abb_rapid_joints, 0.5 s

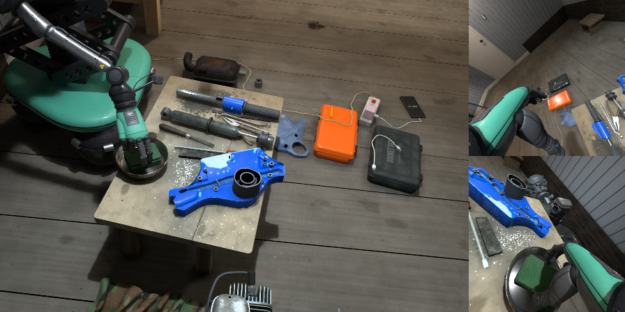R joints -10 12 13 95 -21 -45 71, 331 -441 61, 0 0 -100, 50 -87 0, 71, tips 15 4 125, 24 90 126, 7 89 126, -9 40 66, -22 39 60. L joints 67 -1 -50 94 4 -99 51, 592 -76 426, 0 0 -100, -100 0 0, 96, tips 15 12 123, 21 -106 124, 4 -106 125, -13 -107 122, -28 -104 102. Torso joints 69. Camera 590 -1219 929, 1 68 -74, 99 8 8
T_ROB_R: MoveAbsJ [-10.2,11.8,12.6,94.8,-20.6,-45.1,71.1], vmax, fine, tool0;
T_ROB_R: g_MoveTo 70.8;
T_ROB_R: Set_thumb [14.8,3.7,124.6];
T_ROB_R: Set_index [24.0,89.7,125.6];
T_ROB_R: Set_middle [6.7,89.4,125.6];
T_ROB_R: Set_ring [-9.5,40.2,66.1];
T_ROB_R: Set_little [-21.5,39.1,59.7];
T_ROB_L: MoveAbsJ [66.5,-1.1,-50.4,94.1,4.4,-99.2,51.0], vmax, fine, tool0;
T_ROB_L: g_MoveTo 96.0;
T_ROB_L: Set_thumb [15.0,12.0,123.1];
T_ROB_L: Set_index [21.1,-105.7,124.2];
T_ROB_L: Set_middle [4.0,-106.2,125.3];
T_ROB_L: Set_ring [-12.5,-106.9,121.5];
T_ROB_L: Set_little [-28.1,-104.4,102.2];
Set_torso [68.8];

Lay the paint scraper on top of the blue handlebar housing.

T_ROB_R: MoveAbsJ [-7.4,11.4,6.1,101.5,-25.1,-64.1,85.3], vmax, fine, tool0;
T_ROB_R: g_MoveTo 33.8;
T_ROB_R: Set_thumb [14.9,22.2,124.7];
T_ROB_R: Set_index [24.0,68.4,125.7];
T_ROB_R: Set_middle [6.6,72.0,125.7];
T_ROB_R: Set_ring [-9.5,40.2,65.3];
T_ROB_R: Set_little [-20.6,39.2,59.5];
T_ROB_L: MoveAbsJ [66.6,-1.2,-50.4,94.2,4.4,-99.4,51.0], vmax, fine, tool0;
